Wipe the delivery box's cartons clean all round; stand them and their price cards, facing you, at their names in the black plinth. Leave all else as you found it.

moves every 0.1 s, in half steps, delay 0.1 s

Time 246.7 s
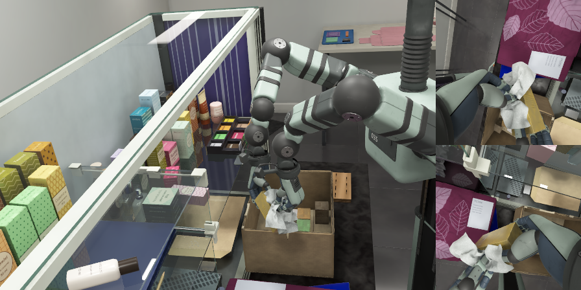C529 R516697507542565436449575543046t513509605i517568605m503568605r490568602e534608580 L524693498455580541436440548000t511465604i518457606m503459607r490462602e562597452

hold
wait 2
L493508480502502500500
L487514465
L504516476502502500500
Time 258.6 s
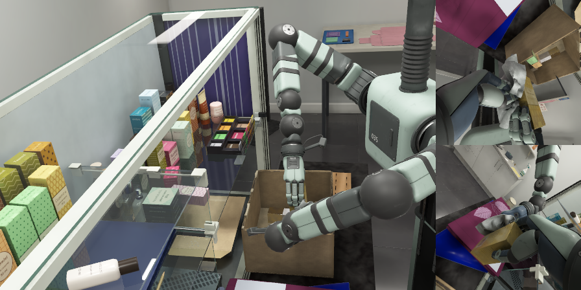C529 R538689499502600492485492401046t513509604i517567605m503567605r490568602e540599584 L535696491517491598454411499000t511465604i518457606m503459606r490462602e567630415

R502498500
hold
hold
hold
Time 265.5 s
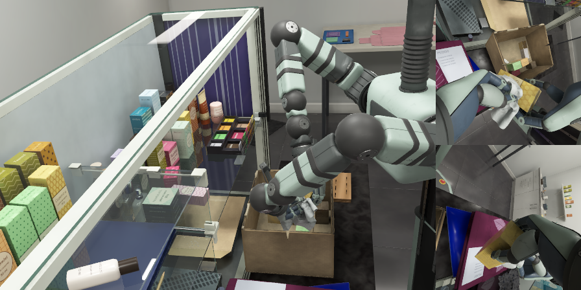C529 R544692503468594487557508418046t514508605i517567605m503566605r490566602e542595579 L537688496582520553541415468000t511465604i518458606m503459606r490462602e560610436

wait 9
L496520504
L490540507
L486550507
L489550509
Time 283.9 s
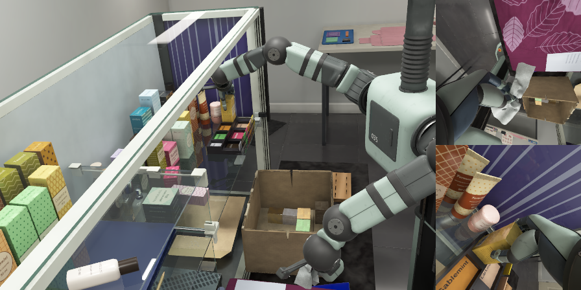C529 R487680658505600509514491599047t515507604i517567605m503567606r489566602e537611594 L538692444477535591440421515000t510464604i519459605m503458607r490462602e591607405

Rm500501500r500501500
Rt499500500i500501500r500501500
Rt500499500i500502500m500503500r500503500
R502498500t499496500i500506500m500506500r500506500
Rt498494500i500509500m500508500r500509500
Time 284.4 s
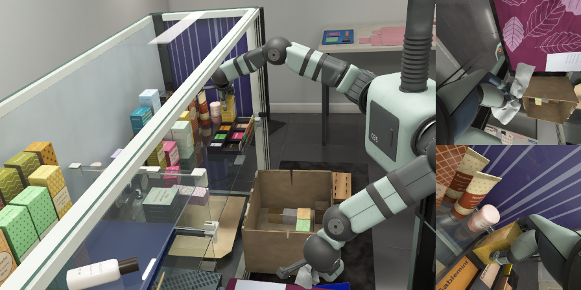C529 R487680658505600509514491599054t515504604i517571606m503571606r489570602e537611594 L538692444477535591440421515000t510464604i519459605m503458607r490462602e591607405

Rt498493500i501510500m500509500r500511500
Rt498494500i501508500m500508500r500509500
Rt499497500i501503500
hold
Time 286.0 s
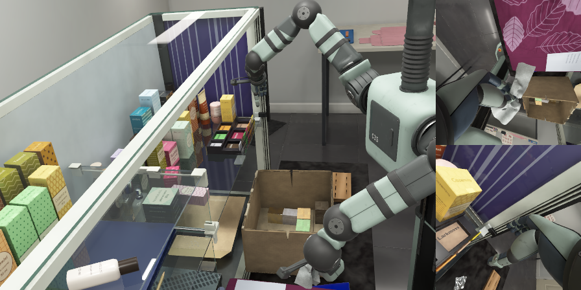C529 R523675649504600509514491599071t513497605i518581606m503581606r489582602e564585602 L538692444477535591440421515000t510464604i519459605m503458607r490462602e591607405

R545514451e510478471
R516518439502500504500e487490465
R485522427502500506500
R466526418502500506500
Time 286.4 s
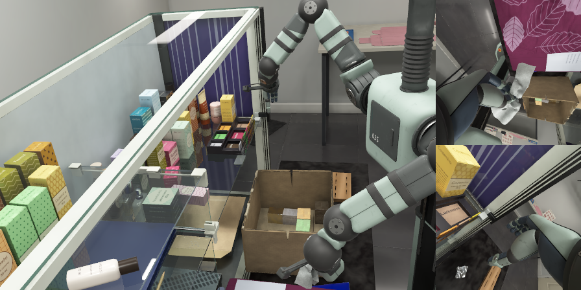C529 R527679636500599510514490599071t513497605i518581606m503581606r489582602e563582595 L538692444477535591440421515000t510464604i519459605m503458607r490462602e591607405

R462528415502500506500
R466530414502498506500
R478536413500498506500
R490542415
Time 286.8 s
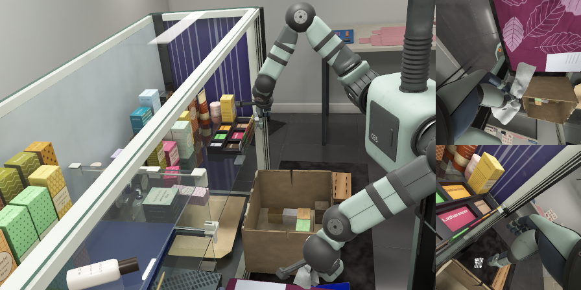C529 R519687617496599512513488598071t513497605i518581606m503581606r489582602e552586584 L538692444477535591440421515000t510464604i519459605m503458607r490462602e591607405

R502546416496500500500
R512550417
R516552419496498498500
R518554416494498498500
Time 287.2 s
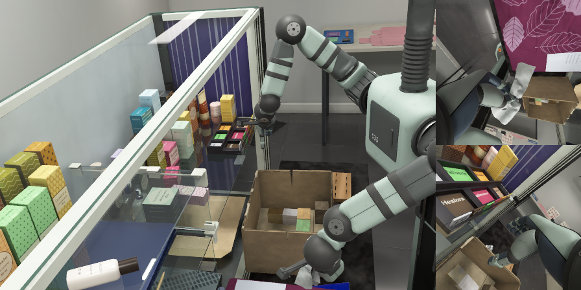C529 R520698597496599510513490599071t513497604i518581606m503581606r489582602e543593573 L538692443477535591440421515000t510464604i519459605m503458607r490462602e591607405

R522552418494500498500
R528550422496500496500
R539548427496500494500
R549544430494502494500
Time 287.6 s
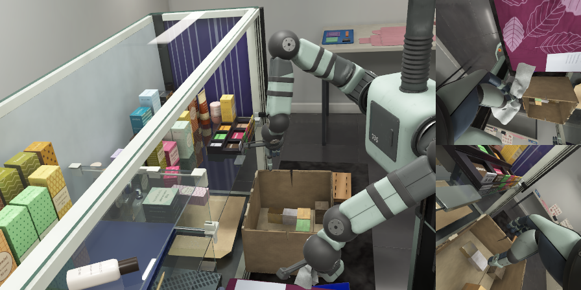C529 R526709579499600507512493599071t513497605i518581606m503581606r489582602e537601561 L538692443477535591440421515000t510464604i519459605m503458607r490462602e591607405

R561540433493504492500
R568538437493502490500
R568538439493502490500
R570538439493504490500
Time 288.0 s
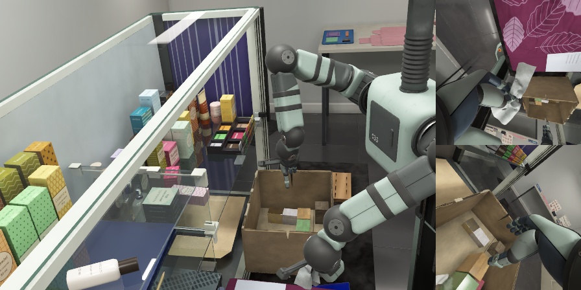C529 R541718564505600502514497599071t513497604i518581606m503581606r489582602e535608552 L538692443477535591440421515000t510464604i519459605m503458607r490462602e591607405

R568538441495504492500
R566540443495502492500
R557552452495502492500e489562465
R545564463495502492500e484580477
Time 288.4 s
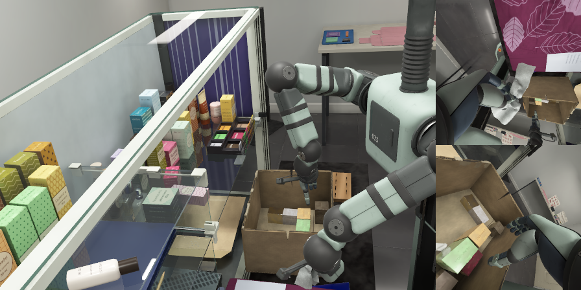C529 R555728551511599499516499599071t513497604i518581606m503581606r489582602e533620543 L538692443477535591440421515000t510464604i519459605m503458607r490462602e591607405

R530578478e488584477
R519588491e496590474
R512594497e502592476
R508592501
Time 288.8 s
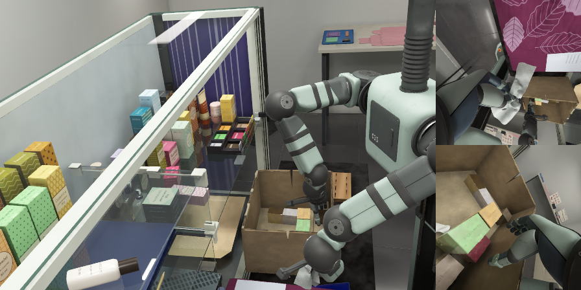C529 R560747547514599498517500599071t513497604i518581606m503581606r489582602e532640537 L538692443477535591440421515000t510464604i519459605m503458607r490462602e591607405

R506580504
R506564502
R504542502
R502524504
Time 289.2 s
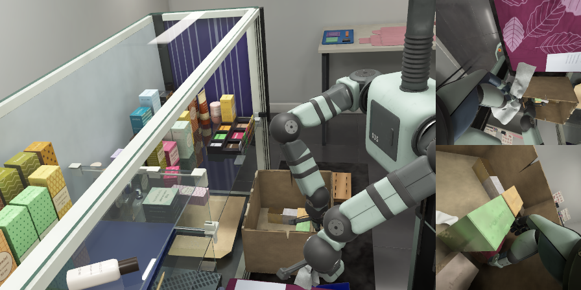C529 R561762547514599498517500599071t513497604i518581606m503581606r489582602e534653535 L538692443477535591440421515000t510464604i519459605m503458607r490462602e591607405

R502510502
hold
hold
hold
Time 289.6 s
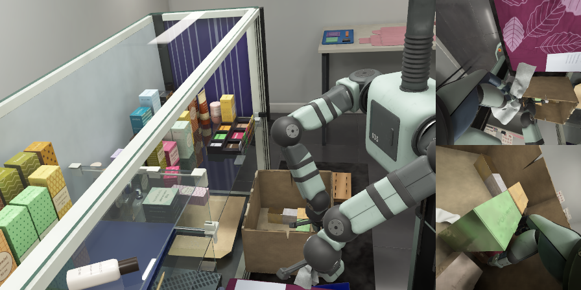C529 R561763547513599498517500599071t513497604i518581606m503581606r489582602e535654535 L538692443477535591440421515000t510464604i519459605m503458607r490462602e591607405

hold
R500500504
R498500504
hold
hold
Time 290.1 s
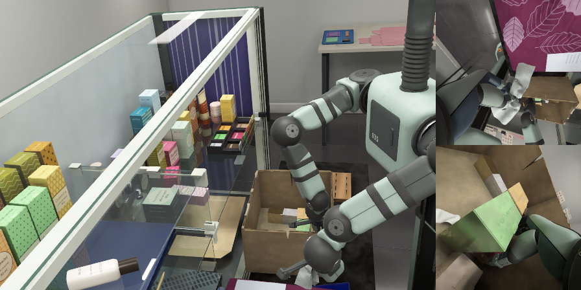C529 R561763547513599497517500599071t513497604i518581606m503581606r489582602e535654535 L538692443477535591440421515000t510464604i519459605m503458607r490462602e591607405

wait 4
Rt500499500i500501500m501501500r500501500
Rt500495500i500505500m501505500r500505500
Rt500492499i500507499m500508500r500506500
Ri500506499r500506500
Rm500504499r500504500
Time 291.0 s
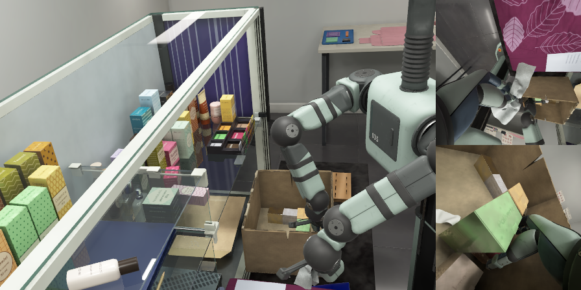C529 R561763547513599497517500599080t513490604i518588605m503588606r489588602e535654535 L538692443477535591440421515000t510464604i519459605m503458607r490462602e591607405

hold
hold
R500504504
R500512504
R500520504
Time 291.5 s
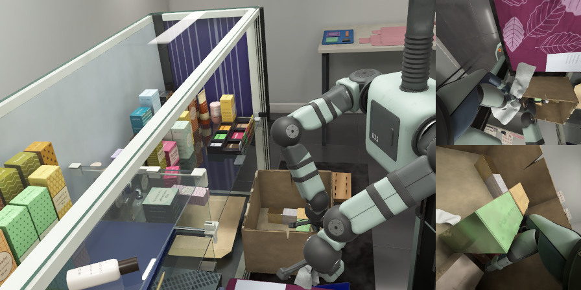C529 R560765547513599497517500599080t513489603i518588605m503590605r489590602e535655535 L538692443477535591440421515000t510464604i519459605m503458607r490462602e591607405

R502526504
R502524502
R502518502
R502510502
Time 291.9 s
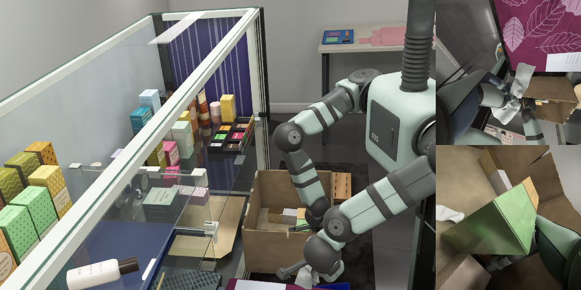C529 R560770548513599497517500599080t513489603i518588605m503590605r489590602e536660535 L538692443477535591440421515000t510464604i519459605m503458607r490462602e591607405

hold
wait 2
Rt500505501i500499500m500499500r500499500
Rt500508501i500496500m500495500r500496500
Rt500508501i500495500m500494500r500495500
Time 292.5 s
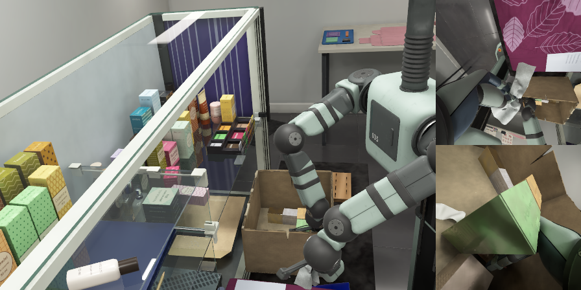C529 R561770548513599497517500599080t513492604i518586605m503589605r489589602e536660535 L538692443477535591440421515000t510464604i519459605m503458607r490462602e591607405

Rt500503500i500503499m500494500r500495500
Rt500500501i500504499m500494501r500495500
Rm500494501r500495500
Rm500495500r500495500
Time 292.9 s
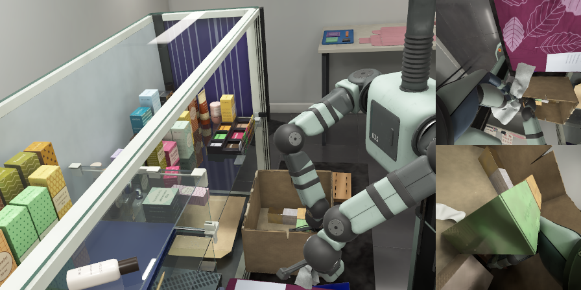C529 R561770547513599497517500599077t513494604i518586605m504581605r489583602e536660535 L538692443477535591440421515000t510464604i519459605m503458607r490462602e591607405

Rt500501500m500496500r500495500
Rm500501499r500498500
Rt500514503i500493502m500497500
Rt500526503i499486503m500494500
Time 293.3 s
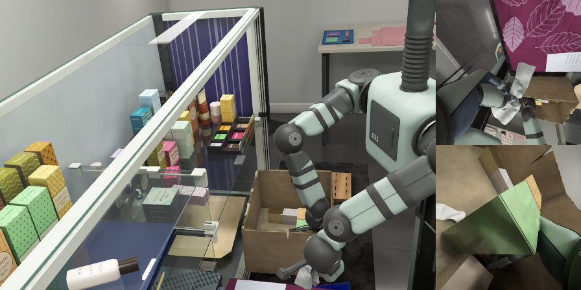C529 R561770548513599497517500599075t513495605i518586605m504579605r489579602e536660535 L538692443477535591440421515000t510464604i519459605m503458607r490462602e591607405

Rt501533501i499483503m500491500r500495500
Rt501531500m500490499
R500494504t501529500m500489499r501494500
R502486502r501493500
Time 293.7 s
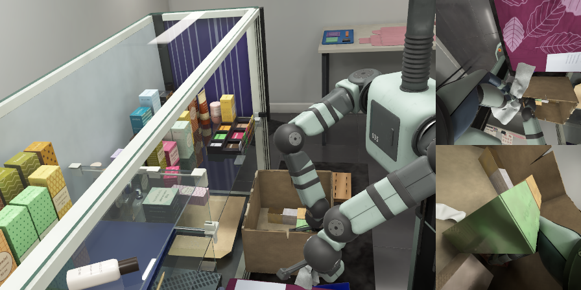C529 R561770548513599497517500599068t514500606i517583606m503579605r489579602e536660535 L538692443477535591440421515000t510464604i519459605m503458607r490462602e591607405

R502470502t499527500
R500450502i500486502
R502428500
R502412500500500498500
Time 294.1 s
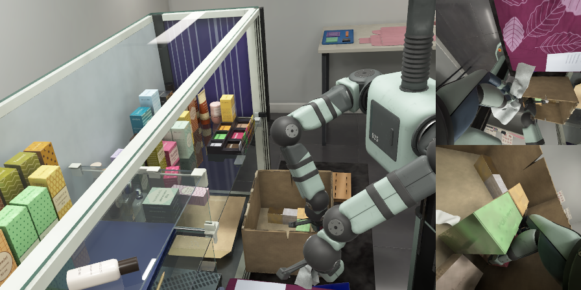C529 R561759547513599497517500599068t514499606i517582606m503579605r489579602e534650536 L538692443477535591440421515000t510464604i519459605m503458607r490462602e591607405

R502404502
R502400502
R500402498498500498500
R495408492494498498500
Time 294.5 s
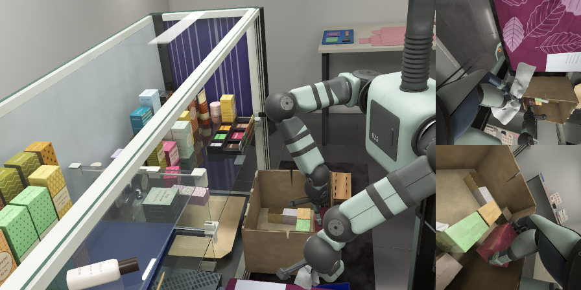C529 R560737547514599497517501599068t514499606i517582606m503579605r489579602e532630540 L538692443477535591440421515000t510464604i519459605m503458607r490462602e591607405

R486424479486492495500
R473440464477488490500t498527500i500488502
R460458449467482488500 L499496512496500498500
R449472436457476487500 L496494524492498499500
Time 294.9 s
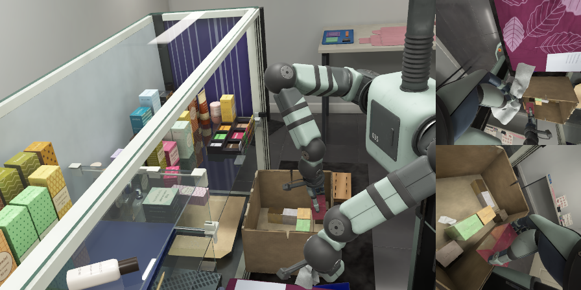C529 R555723539521596482508517598069t513499606i517582606m503579605r489579602e533614549 L538692444477536590440422516000t510464604i519459605m503458607r490462602e590606406

R441476432453472489500 L493490545484494497500
R437472436453470493500 L491486565477492494500
R436464441454468499500 L490482585471492494500
R434458445456468505500 L491478597464490497500
